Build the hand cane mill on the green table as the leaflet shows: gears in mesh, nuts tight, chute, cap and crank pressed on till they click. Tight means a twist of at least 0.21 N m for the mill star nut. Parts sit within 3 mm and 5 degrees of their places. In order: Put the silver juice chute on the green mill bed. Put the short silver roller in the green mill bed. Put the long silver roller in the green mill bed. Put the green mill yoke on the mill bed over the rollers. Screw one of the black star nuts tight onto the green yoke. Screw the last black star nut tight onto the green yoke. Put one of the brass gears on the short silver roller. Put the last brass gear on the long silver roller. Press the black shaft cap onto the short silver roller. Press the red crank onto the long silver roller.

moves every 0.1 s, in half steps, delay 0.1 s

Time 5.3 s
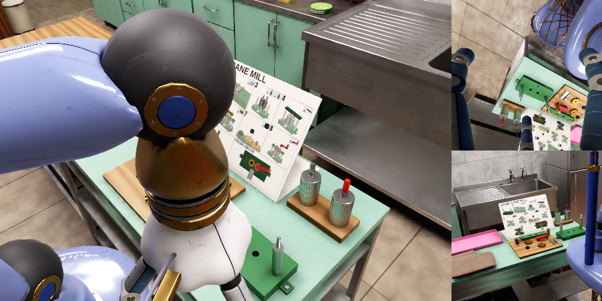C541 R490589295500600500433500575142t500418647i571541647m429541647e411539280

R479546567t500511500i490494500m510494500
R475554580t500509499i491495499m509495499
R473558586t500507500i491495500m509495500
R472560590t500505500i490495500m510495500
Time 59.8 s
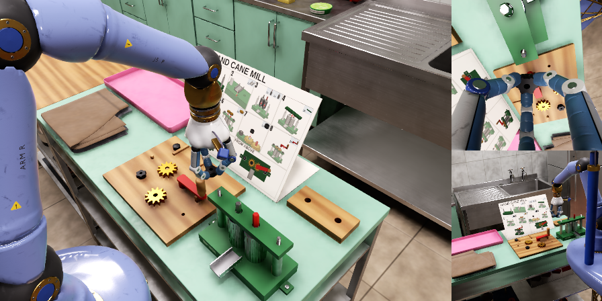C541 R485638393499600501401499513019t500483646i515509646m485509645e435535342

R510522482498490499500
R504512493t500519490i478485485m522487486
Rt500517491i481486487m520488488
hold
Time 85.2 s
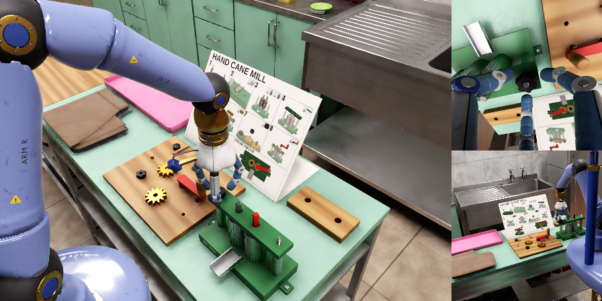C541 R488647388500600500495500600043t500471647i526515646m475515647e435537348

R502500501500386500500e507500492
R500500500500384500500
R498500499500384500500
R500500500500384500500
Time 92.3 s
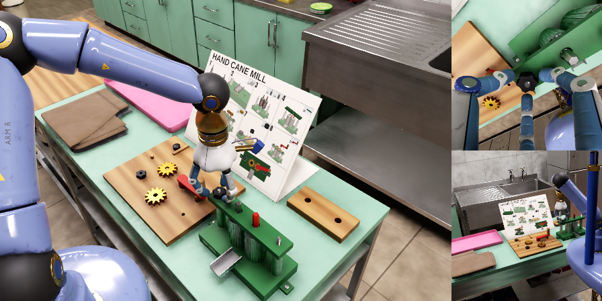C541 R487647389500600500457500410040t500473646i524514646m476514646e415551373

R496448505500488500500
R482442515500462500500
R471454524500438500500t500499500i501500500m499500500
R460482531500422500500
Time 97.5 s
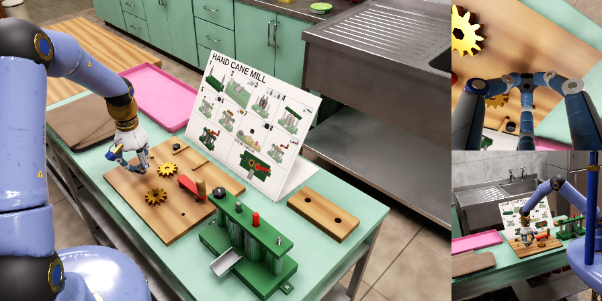C541 R428670438499600501438499578019t500483646i515509646m485509646e417555377

R532414473500494500500e507454448
R546424459498490499500
R559444444498488499500
R571460433498486499500
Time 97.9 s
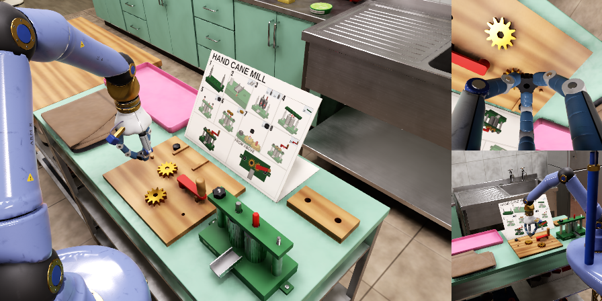C541 R436653430500600501434499575019t500483646i515509646m485508646e419545366

R577470429498484499500
R579474428498484499500
R579478428498484499500
R582478426498484499500
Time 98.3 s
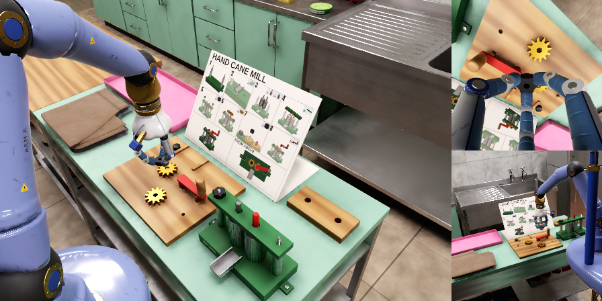C541 R455646413500600501425499566019t500483646i515509646m485508646e427537351

R582478426498484499500
R582478426500484500500
R582476426500484500500
R582476426498484499500
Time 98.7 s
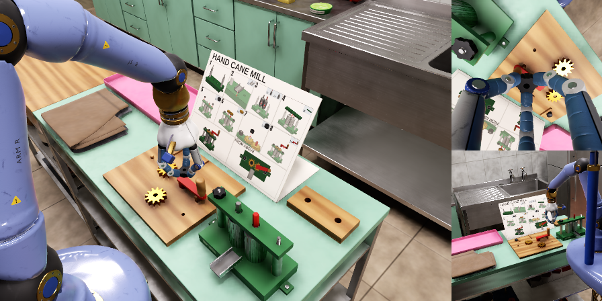C541 R470642399499600501418499557019t500483646i515509646m485508646e430535344

R581476428498484499500
R581476430498484499500
R581476428498484499500
R579478428498484499500
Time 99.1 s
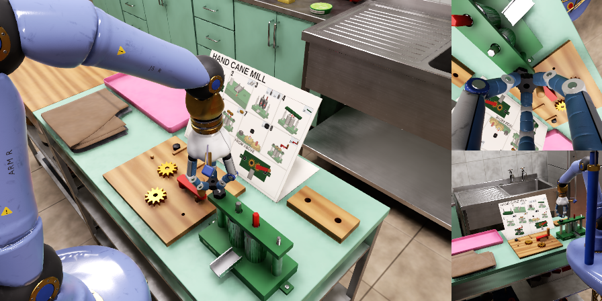C541 R490636381499600501411499546019t500483646i515509645m485508646e435533336

R578482427499484497500e516502495
R580488426499484497500e523506501
R577504429498484499500e533510507
R574518432498484499500e540514512
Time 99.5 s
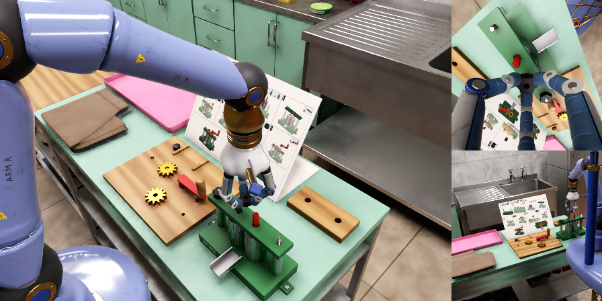C541 R505633367499600500407499536019t500483646i515509645m485508646e438534336

R561528445501486498500
R546532459501488498500
R530528474499492497500i472484480m529483478
R518522485498494499500
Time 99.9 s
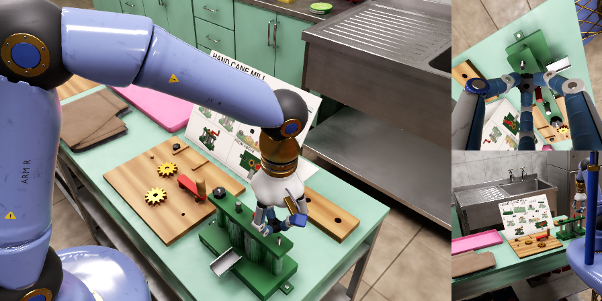C541 R517640356499600500403499526019t500483646i515509645m485508646e448538338

R506512494
hold
hold
hold
R500500500501506498500
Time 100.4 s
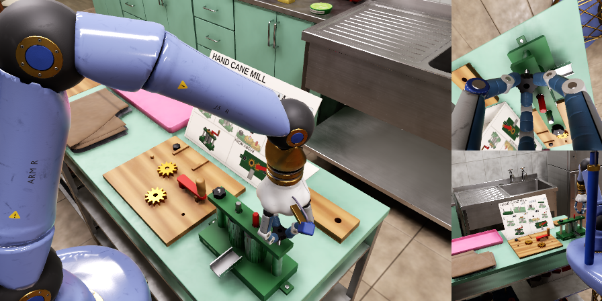C541 R518642355499600500403499524019t500483646i515509645m485508646e449538339

R500502500501512498500
R497504501500512500500
R499508502
R500508500500502500500
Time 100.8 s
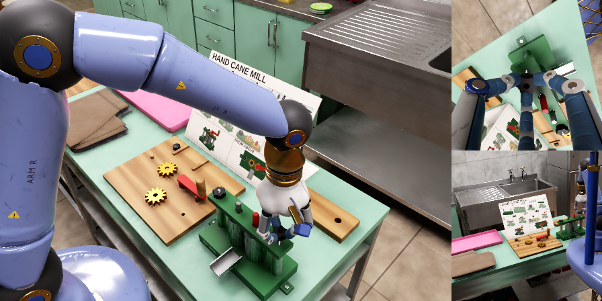C541 R518642355500600500405500531019t500483646i515509645m485508646e449538339

R500508500
R500508500
R500508500
R500508500
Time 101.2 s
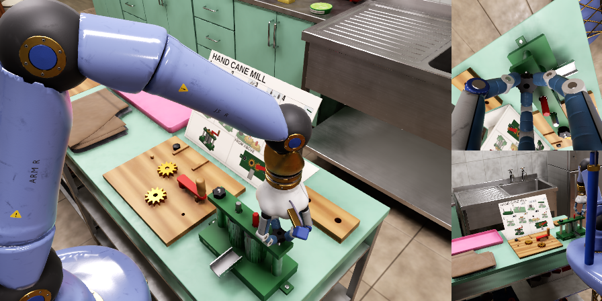C541 R518644355500600500405500532019t500483646i515509645m485508646e450539340

R500510500
R500510500
R500508500
R500506500
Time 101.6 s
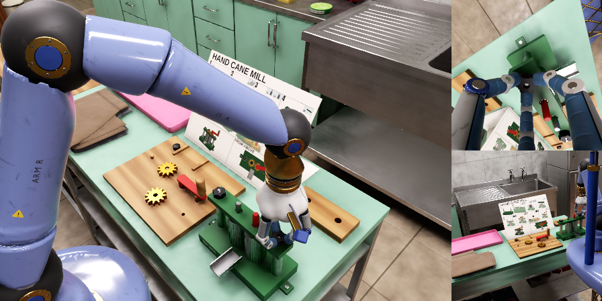C541 R518647355500600500405500531019t500483646i515508646m485508646e451539340

R500506500
R500506500
R500508500
hold
R500500500
hold
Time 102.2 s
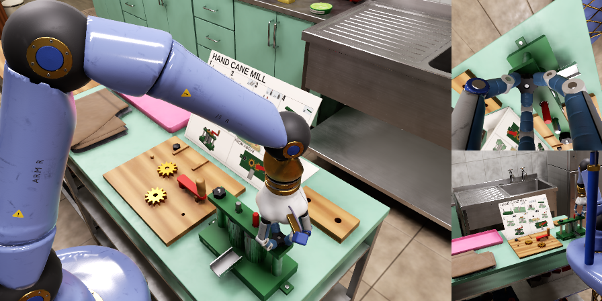C541 R518647355500600500405500531018t500483646i515509645m485509646e451540340

hold
hold
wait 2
R500502500500548500500t500518490i478487486m522486485
R500502500500598500500t500506497i492495496m508495496
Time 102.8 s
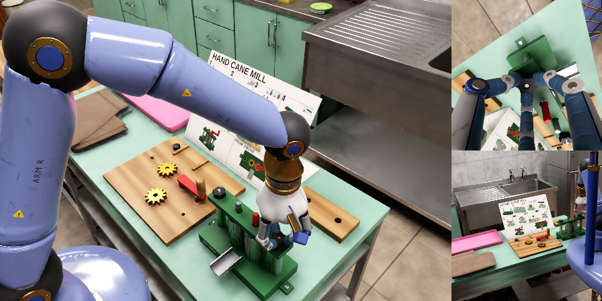C541 R518647355500600500405500531018t500483646i515509646m485509646e451540340

R500502500500616500500t500499500i500501500m499500500
R500502500500618500500i499500500m500499500
R500502500502620501500t500501500i499500500m501499500e494508530
R500502500502620501500
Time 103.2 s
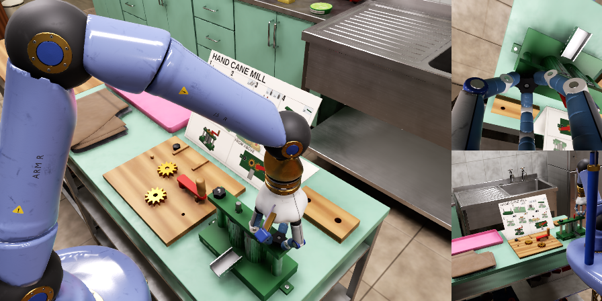C541 R518647355500600500465500594023t500481646i517509646m483510646e449541346

R500502500499618502500
R500502500499618502500t500502499i497499499
R500502500500618500500t500503499m502498499e490514537
R500502500500618500500
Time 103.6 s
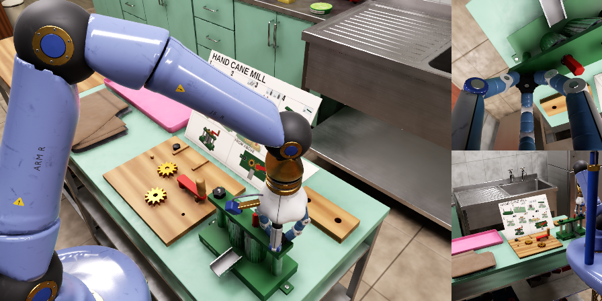C541 R518647355500600501549500587023t500481646i517509646m484510647e448543352

R500502500500620500500t500503499i496499499m503497499
R500502500500618500500i496498498m503497498
R500502500500616500500t500504498e490522543
R500502500500620500500i495498498m503497498
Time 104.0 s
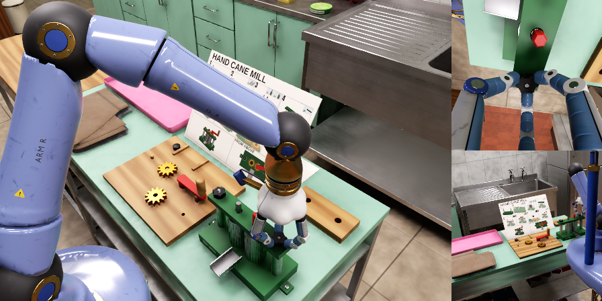C541 R518647354500600500596499528022t500481646i517509646m484510647e447545357

R499502502500618500500
R500502500500618500500i494498498m504496498e493532546
R500500500500616500500t500504498
R500500500500616500500
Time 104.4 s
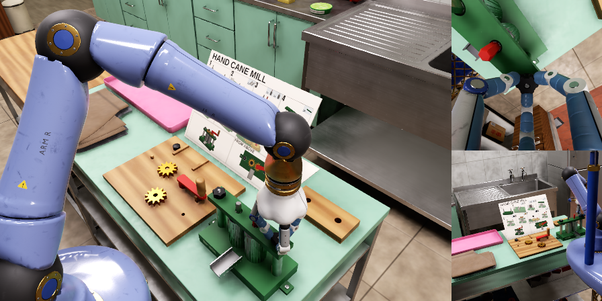C541 R518647354500600500583500444022t500481646i517509646m484510646e445551367

R500502500500616500500t500505499e497540546
R500502500500618500500i494497498m505496498
R500502500500618500500m505496498
R501502498500618500500t500505498i493497497e500546538
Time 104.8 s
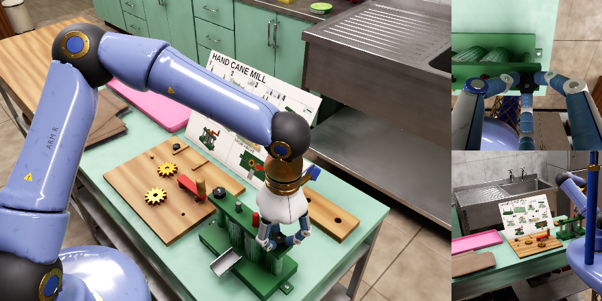C541 R518647355500600500510500401022t500482646i516510646m484510646e444559376

R501502498499616502500
R500502500499610502500t500503497i495498497m504497497
R500502500500572500500t500496498i502501498m497500498
R500500500500530500500t500493499i504503499m495502499
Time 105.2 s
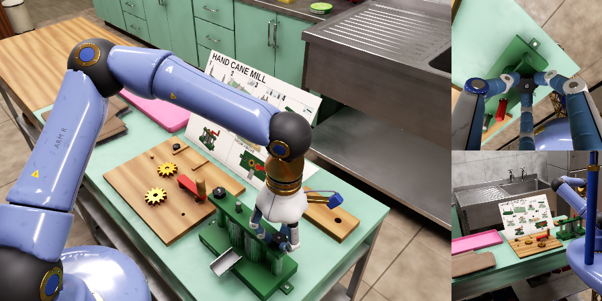C541 R518647355500600500427500432022t500481645i516510646m483510646e444569384

R500500500500504500500t500491500i506504499m494502499
R500500500500488500500t500494501i506504500m494503500
R500500500500448500500t500497501i505502501m496503501e499486491
R501498498500406500500t500499502i503501502m498502502
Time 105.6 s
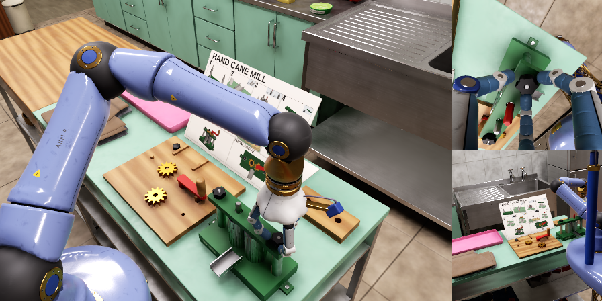C541 R518647355500600500425500434036t500473645i521513645m478512645e444568384

R501498498500386500500
R500498500500384500500e498460468
R500498500500386500500
R500498500500384500500
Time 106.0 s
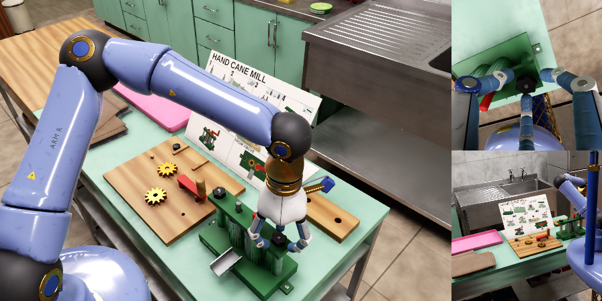C541 R518647355500600500492500400041t500472647i525514646m476514647e444561378

R501496498500384500500e501462460
R500496500500384500500
R499498502500384500500e503468459
R500498500500384500500
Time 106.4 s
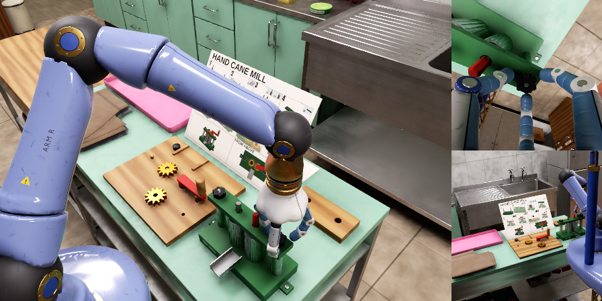C541 R518647355500600500571500430041t500472647i525514647m476514647e444553369

R500500500500384500500
R501500498500384500500e509476461
R501500498500386500500
R500500500500384500500
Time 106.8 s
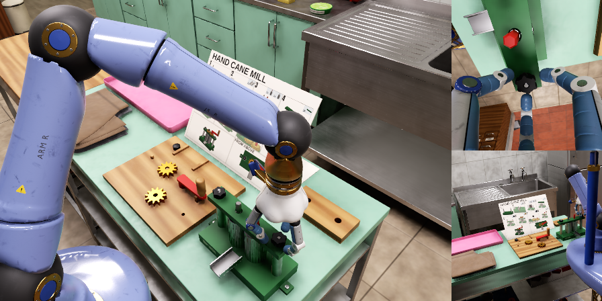C541 R518647354501600500600499509040t500472647i525514647m476514647e446547360

R500498500500386500500e510484465
R500498500500384500500
R499500502500384500500
R498500499499384502500
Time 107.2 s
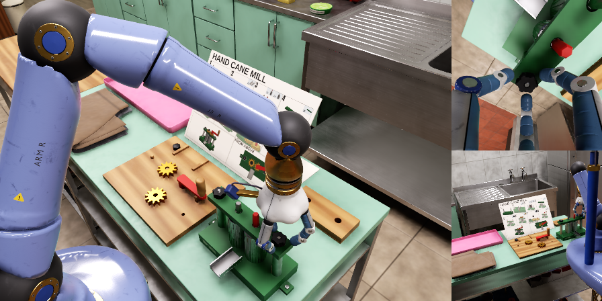C541 R518647355501600500549499587040t500472647i525514647m476514647e448542350

R500500500500384500500e508492475
R500500500500384500500
R498500499500384500500
R500500500500384500500
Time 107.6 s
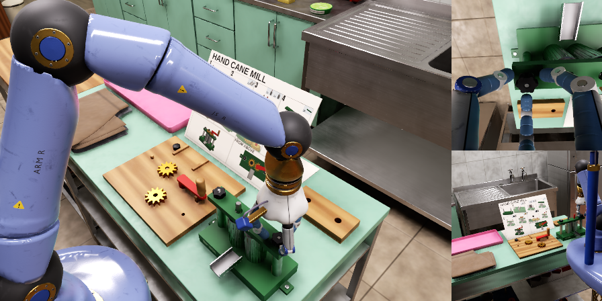C541 R518647355500600500475500597040t500472647i525514647m476514647e450541346

R500500500500384500500
R500500500500392500500t500504500i498499500m503499500e505498485
R501500498500430500500t500506500i496498500m505498500
R500500500500472500500t500506500i496498500
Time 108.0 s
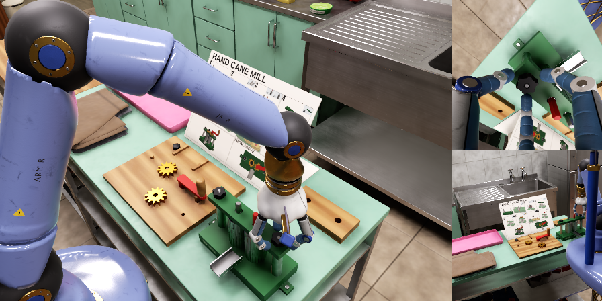C541 R518647355500600500408500539038t500474647i524514647m477513647e451540341

R500500500500494500500t500505500i496498500m504497500
Ri496497500m504498500
Rt500503499i498499499m502498499
Rt500507497i493496497m507496497
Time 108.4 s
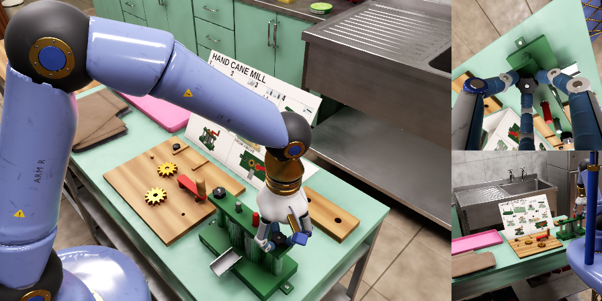C541 R518647355500600500406500533026t500480647i519511647m482511647e452540341

R500500500500508500500t500501500i498499500m501499500
R500500500500548500500t500501500i501500501
R500500500500592500500t500504498i497498498m504497498
R500500500500612500500t500505498i494498498m506496497
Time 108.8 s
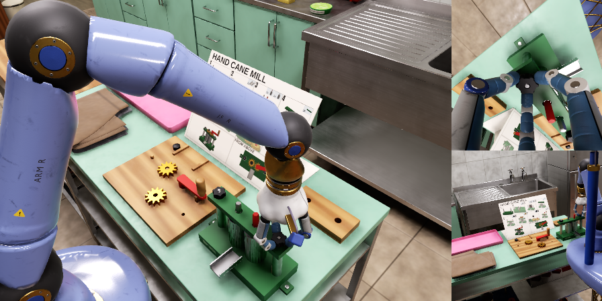C541 R518647355500600500417500555024t500481647i518510646m483510647e451540342

R500500500500616500500t500504498i496499498m504497498e491506527
R500500500500616500500t500503499m503497499
R500500500500618500500i497499499m502497499
R500500500500616500500
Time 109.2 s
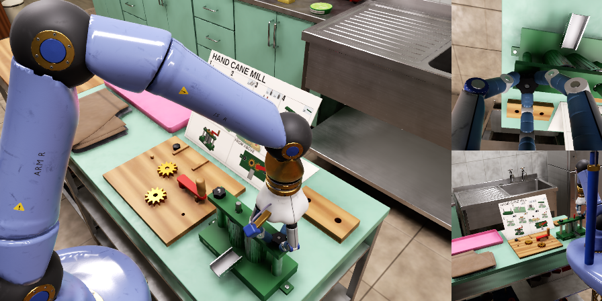C541 R518647355500600500488500599023t500481646i518510646m484510646e449541347

R500500500500616500500e491510533
R500500500500618500500
R500500500500616500500
R500500500500616500500t500503499i497500499e489518539
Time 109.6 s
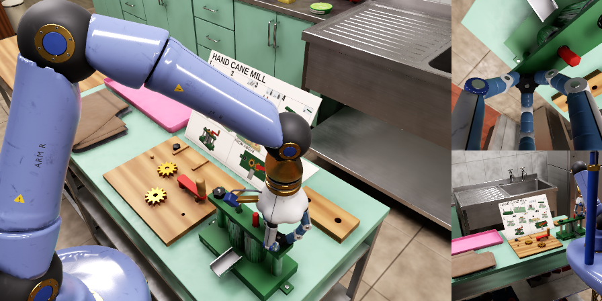C541 R518647354500600500568500573023t500481647i517510646m484510646e448544354

R500500500500618500500i498500499m502498499
R499500502500618500500t500502499m501498499
R500500500500616500500e492524542
R500500500500614500500
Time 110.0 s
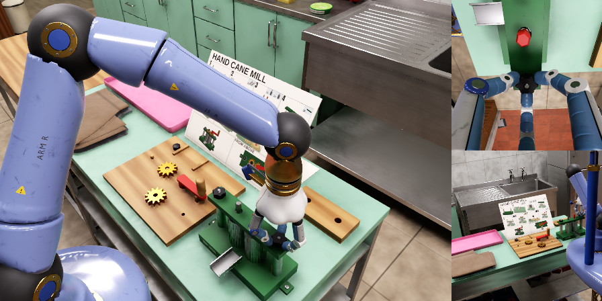C541 R518647354500600500600500505023t500481647i517510646m483510646e446547360

R502500501500616500500t500503498i497499499m503497498
R502500501500616500500t500505498i496499499m504496498e493534544
R500500500500616500500i495498498m506496497
R500500500500616500500t500507498i494497498m508495497
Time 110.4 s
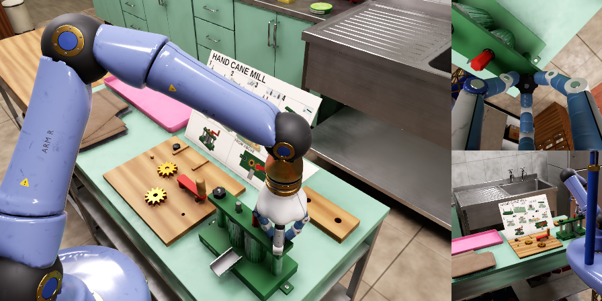C541 R518647355500600500560500420023t500481646i516510645m483509646e444555372

R500500500500618500500e496542543
R500500500500616500500t500505498i495497498m506495497
R500500500500616500500t500504498i497498498m505496497
R501500498500616500500t500503499i498499499m503497498e501544534
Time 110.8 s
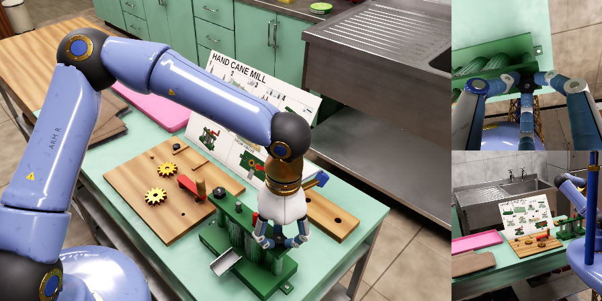C541 R518647355500600500477500403022t500482646i516510646m484510646e444563380

R500500500500610500500t500502499i499499499m502498499
R500500500500570500500t500501500i499500500m501499500
R501500498500528500500t500499500i499500500m499500500
Rt500499500i500501500m499500500
